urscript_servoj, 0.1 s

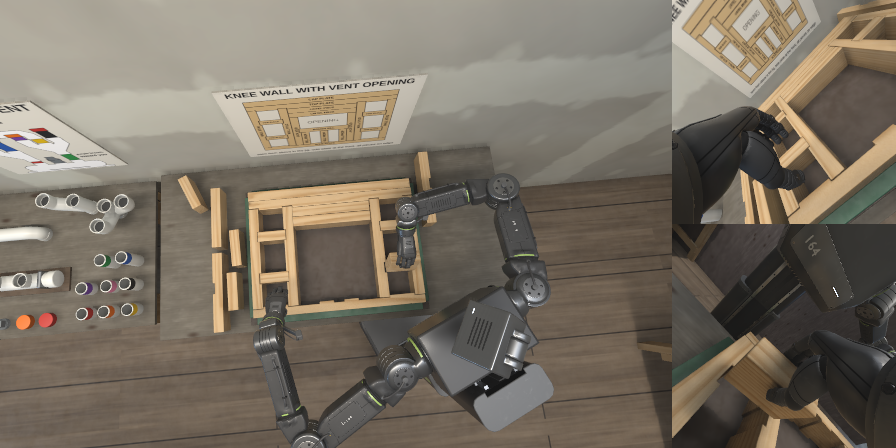R joints 80 30 -98 103 135 -75 -102, 316 -14 174, -24 23 -94, -90 30 30, 32, tips 12 16 104, 17 61 105, 4 60 105, -10 60 102, -23 59 92. L joints 111 107 -106 119 98 -61 -19, 383 422 249, 0 -1 -100, -88 48 0, 48, tips 13 -9 104, 18 -70 105, 3 -69 105, -10 -70 102, -23 -72 92. Torso joints 739. Base. Camera 311 263 1460, 18 -9 -98, -49 -87 0
servoj([1.3971, 0.5283, -1.7154, 1.7966, 2.3573, -1.3088, -1.7854]) # right
rq_move(154) # right
set_thumb([0.012, 0.016, 0.104]) # right
set_index([0.017, 0.061, 0.105]) # right
set_middle([0.004, 0.060, 0.105]) # right
set_ring([-0.010, 0.060, 0.102]) # right
set_little([-0.023, 0.059, 0.092]) # right
servoj([1.9373, 1.8713, -1.8553, 2.0716, 1.7115, -1.0621, -0.3291]) # left
rq_move(103) # left
set_thumb([0.013, -0.009, 0.104]) # left
set_index([0.018, -0.070, 0.105]) # left
set_middle([0.003, -0.069, 0.105]) # left
set_ring([-0.010, -0.070, 0.102]) # left
set_little([-0.023, -0.072, 0.092]) # left
set_torso([0.739])
set_base([0.000, 0.000, 0.0000])

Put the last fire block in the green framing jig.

servoj([1.3993, 0.5242, -1.7398, 1.7888, 2.3598, -1.2953, -1.8064]) # right
rq_move(202) # right
set_thumb([0.014, 0.053, 0.089]) # right
set_index([0.017, 0.040, 0.099]) # right
set_middle([0.004, 0.050, 0.101]) # right
set_ring([-0.010, 0.054, 0.101]) # right
set_little([-0.023, 0.056, 0.092]) # right
servoj([1.9393, 1.8711, -1.8505, 2.0723, 1.7131, -1.0680, -0.3270]) # left
rq_move(102) # left
set_index([0.017, -0.070, 0.105]) # left
set_middle([0.003, -0.070, 0.105]) # left
set_ring([-0.010, -0.071, 0.102]) # left
set_torso([0.737])
set_base([0.000, 0.000, -0.0002])
